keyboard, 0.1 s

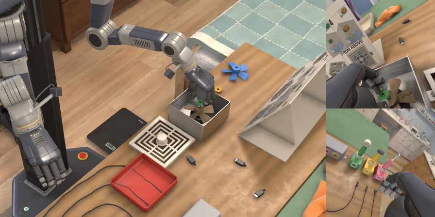R -264 1161 861, 0 100 0, 61 0 -79, 62, tips 14 8 125, 21 85 125, 4 86 125, -12 86 122, -28 88 109. L 163 1370 1320, 0 100 0, -91 0 41, 16, tips 15 -31 124, 24 -62 125, 6 -62 125, -10 -42 56, -22 -41 51. Base. Camera 1465, 2 73 68, 100 -2 0

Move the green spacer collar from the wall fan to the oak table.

L> d2 r6 w3 x15
